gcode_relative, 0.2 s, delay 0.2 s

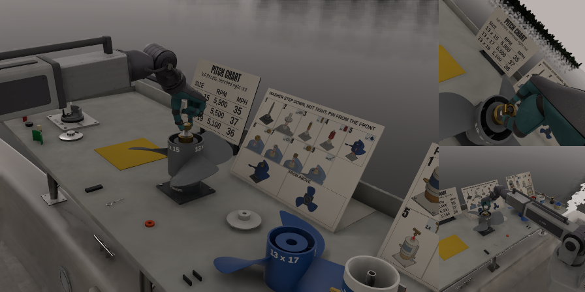R 748 -194 1031, 1 0 -100, 99 -13 1, 4, tips 14 30 122, 16 66 123, 7 32 72, -8 29 65, -17 31 57. Base. Camera -207 -883 1470, 79 48 -39, 53 -85 4

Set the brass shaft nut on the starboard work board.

G91 G1 X-0.7 Y1.1 Z16.0 A0.0 B0.0 C0.0 S0.0
M100 (thumb) 0.4 -3.5 2.0
M100 (index) -0.5 4.4 2.0
M100 (middle) 0.0 1.0 -0.4
M100 (ring) -0.9 1.0 -0.7
